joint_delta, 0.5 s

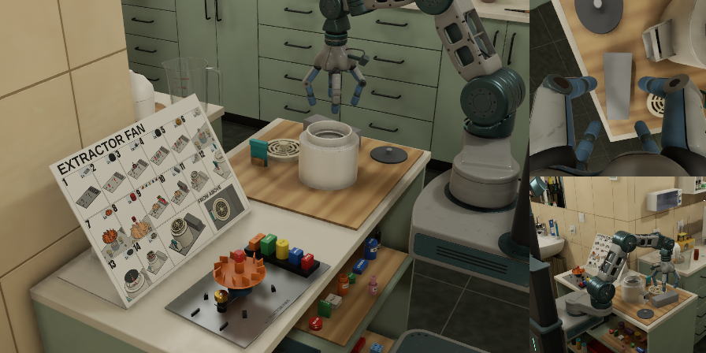R joints 76 -66 28 83 0 68 -40, 529 -235 134, 0 0 -100, 87 50 0, 93, tips 0 -56 158, 56 0 157, 0 56 157, -56 0 158. Torso joints 521. Base. Camera -175 1287 797, 46 -75 -47, -86 -51 -1

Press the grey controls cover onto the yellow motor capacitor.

R502498532522501446499512t500494500i506500500m500506500r494500500 B500500500
